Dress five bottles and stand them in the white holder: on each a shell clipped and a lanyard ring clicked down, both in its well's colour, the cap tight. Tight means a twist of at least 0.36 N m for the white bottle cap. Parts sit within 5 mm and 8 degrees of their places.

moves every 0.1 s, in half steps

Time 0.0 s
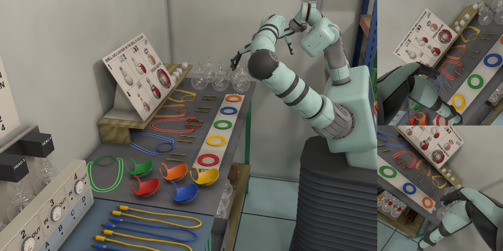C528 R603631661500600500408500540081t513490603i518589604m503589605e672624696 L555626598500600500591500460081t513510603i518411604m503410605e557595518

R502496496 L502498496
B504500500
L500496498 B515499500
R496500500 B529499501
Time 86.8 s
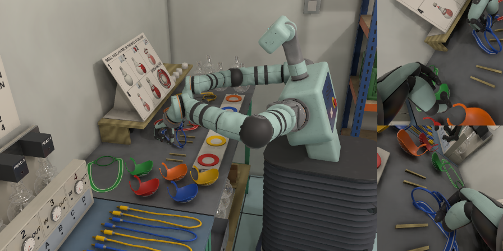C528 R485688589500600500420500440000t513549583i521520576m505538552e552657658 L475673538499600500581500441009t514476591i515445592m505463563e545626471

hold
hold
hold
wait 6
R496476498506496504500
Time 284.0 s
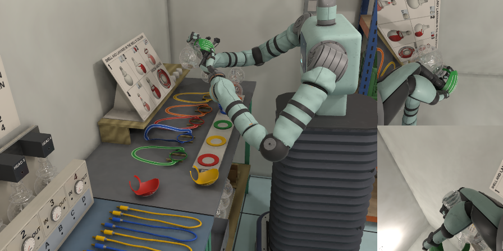C528 R510595620519436425405468504022t506493604i517529562m505526564e583643689 L520607599525429566570466437000t512468604i518459605m506459604e565657500

L492502507494494498500
L492502507492490496500
L494502508488486493500
L494502508484482493500
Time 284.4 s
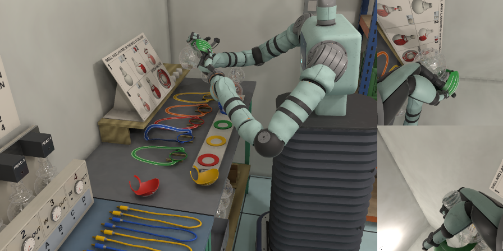C528 R509596620519436425405468504022t506493604i517529562m505526564e583643689 L518608602518432572573460444000t512468604i518460605m506460604e558647494

L490502503485478491500
L486504503483478491500t503477489m499510494
L488504505483480491500
L492504505485482491500m499508495
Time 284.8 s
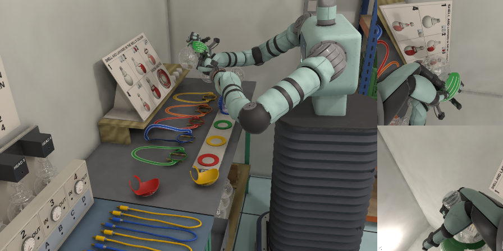C528 R509596620519437425405468504022t506493604i517529562m505526564e583643689 L514610602501441580577449461000t512469604i518459605m504460604e546623488

L496500506490490495500m500506497
R504496494
hold
Lm501505497
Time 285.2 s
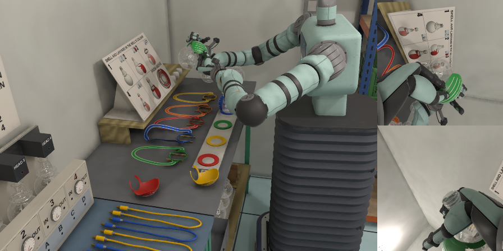C528 R509596621519437425406467504022t506493604i517529562m505526564e583642690 L513611603497444583578446467000t512469604i518459605m503460604e544619488

L502496504t502481493i499510496m501503498
Lt501494498i500503499m500501499
L502498502t500501500i499500500m499500500
Lt500501500i498499500m499499500
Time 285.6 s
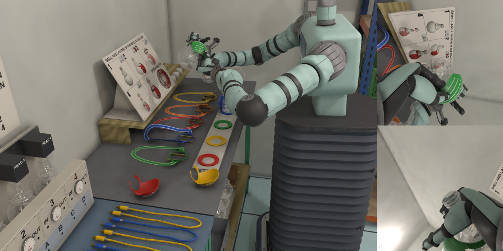C528 R509596620519437425406467504022t506493604i517529562m505526564e583642690 L513611602497444583578446467001t512472604i519458605m503460604e545619488

Lt500501500i499498500m499498500
Lt500500499i500497500m499497500
Lt500501499i500494500m499495500
L504498500i500492500
